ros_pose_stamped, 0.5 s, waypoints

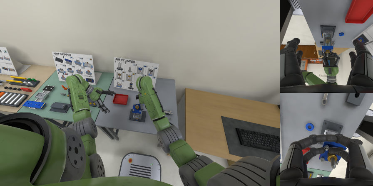R 488 41 151, 0 0 -100, -95 -30 0, 0, tips 18 -5 129, 18 5 129, -18 12 131, -18 -12 131. L 449 281 201, 0 -65 -76, 100 0 0, 126, tips 18 74 147, 18 -74 147, -18 -74 147, -18 74 147. Base. Camera 106 13 838, 58 8 -81, 14 -99 0
right_pose: {position: {x: 0.4881, y: 0.0415, z: 0.1511}, orientation: {x: -0.805, y: 0.593, z: -0.002, w: 0.001}}
right_gripper: {position: 0.0000}
right_thumb: {thumb_x: 0.0184, thumb_y: -0.0051, thumb_z: 0.1285}
right_index: {index_x: 0.0184, index_y: 0.0048, index_z: 0.1286}
right_middle: {middle_x: -0.0184, middle_y: 0.0121, middle_z: 0.1306}
right_ring: {ring_x: -0.0184, ring_y: -0.0115, ring_z: 0.1308}
left_pose: {position: {x: 0.4493, y: 0.2809, z: 0.2014}, orientation: {x: 0.665, y: 0.663, z: -0.244, w: 0.242}}
left_gripper: {position: 0.1261}
left_thumb: {thumb_x: 0.0184, thumb_y: 0.0740, thumb_z: 0.1466}
left_index: {index_x: 0.0184, index_y: -0.0741, index_z: 0.1465}
left_middle: {middle_x: -0.0184, middle_y: -0.0741, middle_z: 0.1465}
left_ring: {ring_x: -0.0184, ring_y: 0.0741, ring_z: 0.1465}
base: {forward: 0.0000, left: 0.0000, turn_left: 0.000}

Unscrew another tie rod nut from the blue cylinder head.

right_pose: {position: {x: 0.4992, y: 0.0517, z: 0.1515}, orientation: {x: -0.983, y: 0.184, z: -0.001, w: 0.001}}
right_thumb: {thumb_x: 0.0184, thumb_y: 0.0117, thumb_z: 0.1142}
right_index: {index_x: 0.0184, index_y: -0.0213, index_z: 0.1049}
right_middle: {middle_x: -0.0184, middle_y: -0.0188, middle_z: 0.1046}
right_ring: {ring_x: -0.0184, ring_y: 0.0196, ring_z: 0.1047}
left_pose: {position: {x: 0.4492, y: 0.2808, z: 0.2015}, orientation: {x: 0.665, y: 0.663, z: -0.244, w: 0.242}}
